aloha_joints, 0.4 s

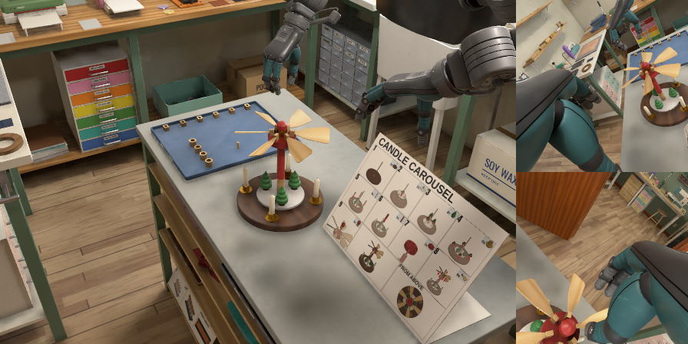R joints 73 42 -85 134 41 -83 73, 411 -44 378, 0 0 -100, 95 32 0, 42, tips 15 18 124, 24 76 125, 6 75 125, -10 40 66. L joints 44 103 -48 120 137 -53 -62, 400 344 461, 7 -16 -98, -40 90 -18, 96, tips 15 12 123, 21 -106 124, 4 -106 125, -13 -107 122. Torso joints 686. Base. Camera 1013 968 956, -38 -72 -58, -88 47 -1
[0.765, 1.791, -0.843, 2.099, 2.387, -0.923, -1.085, 1.00, 0.015, 0.012, 0.123, 0.021, -0.106, 0.124, 0.004, -0.106, 0.125, -0.013, -0.107, 0.122, 1.269, 0.736, -1.479, 2.337, 0.714, -1.440, 1.276, 0.44, 0.015, 0.018, 0.124, 0.024, 0.076, 0.125, 0.006, 0.075, 0.125, -0.010, 0.040, 0.066, 0.686, 0.000, 0.000, 0.000]

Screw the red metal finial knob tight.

done
